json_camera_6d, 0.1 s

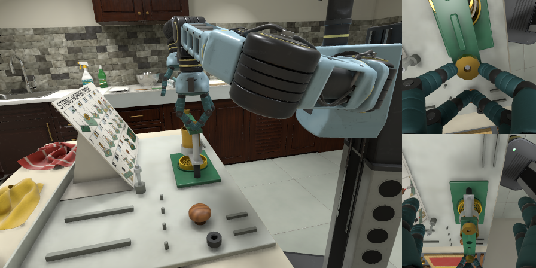R -73 -157 850, 9 99 9, 98 -11 18, 112, tips 18 -66 131, 19 66 131, -19 66 131, -19 -66 131. L -16 -27 611, 4 94 34, 100 -2 -5, 22, tips 19 18 131, 19 -20 131, -19 -2 128, -19 7 129. Base. Camera 377, -4 -94 -34
{"right": {"position": [-0.073, -0.157, 0.850], "rotation": [-0.191, -0.068, 0.979, 0.977, -0.109, 0.183], "gripper": 0.112, "thumb": [0.018, -0.066, 0.131], "index": [0.019, 0.066, 0.131], "middle": [-0.019, 0.066, 0.131], "ring": [-0.019, -0.066, 0.131]}, "left": {"position": [-0.016, -0.027, 0.611], "rotation": [0.042, -0.341, 0.939, 0.998, -0.025, -0.054], "gripper": 0.022, "thumb": [0.019, 0.018, 0.131], "index": [0.019, -0.020, 0.131], "middle": [-0.019, -0.002, 0.128], "ring": [-0.019, 0.007, 0.129]}, "base": [0.000, 0.000, 0.000]}

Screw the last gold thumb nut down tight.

{"right": {"position": [-0.072, -0.157, 0.850], "rotation": [-0.191, -0.069, 0.979, 0.977, -0.108, 0.183], "gripper": 0.112, "thumb": [0.018, -0.066, 0.131], "index": [0.019, 0.066, 0.131], "middle": [-0.019, 0.066, 0.131], "ring": [-0.019, -0.066, 0.131]}, "left": {"position": [-0.021, -0.027, 0.611], "rotation": [0.257, -0.339, 0.905, 0.965, 0.048, -0.256], "gripper": 0.007, "thumb": [0.019, 0.009, 0.128], "index": [0.021, -0.004, 0.125], "middle": [-0.019, 0.006, 0.125], "ring": [-0.019, -0.001, 0.126]}, "base": [0.000, 0.000, 0.000]}
